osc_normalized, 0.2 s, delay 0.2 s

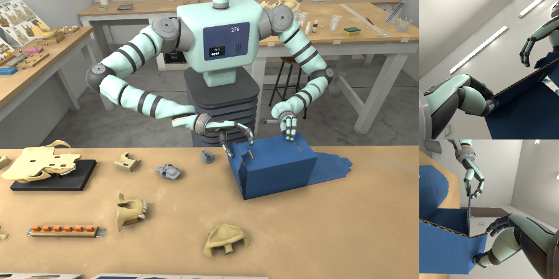R 544 -107 176, 83 27 -49, 4 85 53, 51, tips 12 7 105, 18 71 105, 3 71 105. L 519 65 141, 86 -42 -30, -33 0 -94, 0, tips 18 -35 103, 18 -46 105, 6 -49 106. Base. Camera 993 -299 655, -72 16 -67, 26 96 -4

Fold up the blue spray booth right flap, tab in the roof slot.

[-0.002, -0.003, 0.001, 0.000, 0.000, 0.000, -0.22, 0.000, 0.000, 0.000, 0.000, 0.000, 0.000, 0.000, 0.000, 0.000, 0.000, 0.000, 0.000, 0.000, 0.000, 0.000, 1.00, 0.000, 0.000, 0.000, 0.000, 0.000, 0.000, 0.000, 0.000, 0.000, 0.000, 0.000, 0.000]
